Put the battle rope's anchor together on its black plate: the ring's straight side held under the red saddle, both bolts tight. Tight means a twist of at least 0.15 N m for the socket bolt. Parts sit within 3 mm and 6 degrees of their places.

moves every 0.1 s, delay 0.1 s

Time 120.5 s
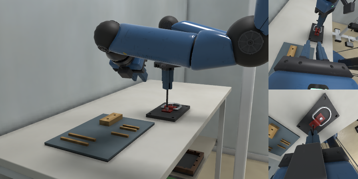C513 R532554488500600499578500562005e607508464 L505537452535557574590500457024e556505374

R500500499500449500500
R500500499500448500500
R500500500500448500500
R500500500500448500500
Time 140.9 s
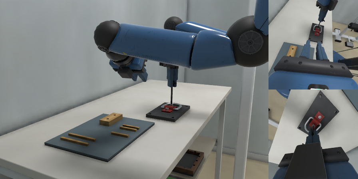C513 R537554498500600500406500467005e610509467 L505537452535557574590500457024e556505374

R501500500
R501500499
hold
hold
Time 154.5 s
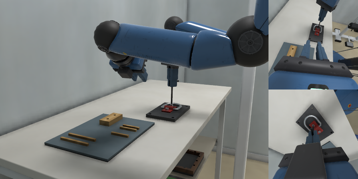C513 R538554498499600500558500419005e610509467 L505537452535557574590500457024e556505374

R500500501500447500500
R500500500500447500500
R500500500500447500500
R501500500500447500500
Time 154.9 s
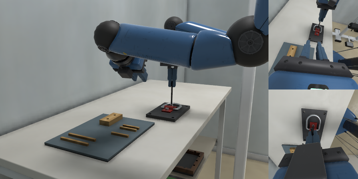C513 R538554498500600499599500487005e610509467 L505537452535557574590500457024e556505374

R501499499500447500500
R500499499500446500500
R500500500500446500500
R500500500500447500500
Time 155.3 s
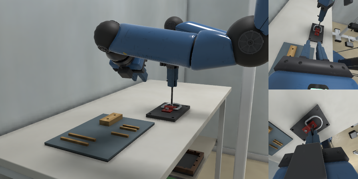C513 R538554499500600499569500572005e610509467 L505537452535557574590500457024e556505374

R500500500500447500500
R500500500500447500500
R500500499501447500500
R500499498501447500500
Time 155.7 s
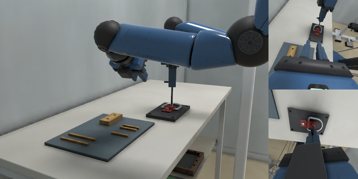C513 R538554499501600500495500600005e610509467 L505537452535557574590500457024e556505374

R501499499500447500500
R501500500500447500500
R500500500500446500500
R500500500500446500500
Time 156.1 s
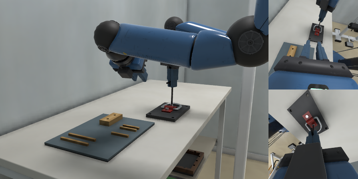C513 R537554499500600501423500564005e610509466 L505537452535557574590500457024e556505374

R500500500500447500500
R500500500500447500500
R500499500500449500500
R500499499500462500500
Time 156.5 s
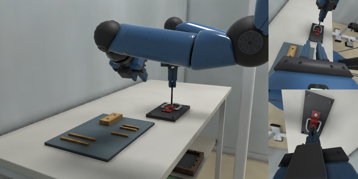C513 R537554499500600500401500488005e610509467 L505537452535557574590500457024e556505374

R500499499500477500500
R500500500500489500500
R500501500
hold
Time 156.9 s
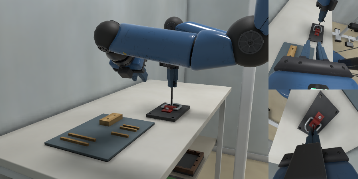C513 R537554498500600500406500467005e610509466 L505537452535557574590500457024e556505374

R500501500500500500500
R501501500
hold
hold
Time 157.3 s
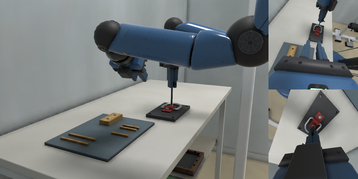C513 R537555498500600501406500467005e610509466 L505537452535557574590500457024e556505374

hold
hold
hold
R501501500
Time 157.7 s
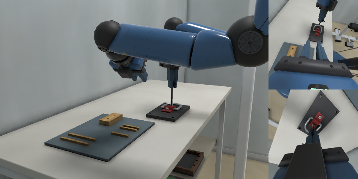C513 R537555498500600500406500467005e610509466 L505537452535557574590500457024e556505374

R501502500
hold
hold
R501500500500501500500
